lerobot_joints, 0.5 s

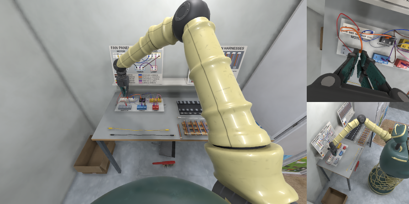R joints 128 8 34 83 -39 -55 61, 851 -24 158, 5 1 -100, -36 -93 -3, 8. Torso joints 580. Base. Head -18 40. Camera 131 -27 638, 73 -24 -64, -31 -95 0
{"j1.pos": 127.9, "j2.pos": 7.9, "j3.pos": 33.7, "j4.pos": 83.4, "j5.pos": -38.7, "j6.pos": -54.8, "j7.pos": 61.2, "grip.pos": 7, "t1.pos": 579.7, "forward.pos": 0.0, "left.pos": 0.0, "turn_left.pos": 0.0, "pan.pos": -18.1, "tilt.pos": 40.0}

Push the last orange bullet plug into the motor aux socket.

{"j1.pos": 130.7, "j2.pos": 0.2, "j3.pos": 23.1, "j4.pos": 87.1, "j5.pos": -52.5, "j6.pos": -37.0, "j7.pos": 71.8, "grip.pos": 0, "t1.pos": 580.0, "forward.pos": 0.0, "left.pos": 0.1, "turn_left.pos": 0.0, "pan.pos": -18.1, "tilt.pos": 40.0}
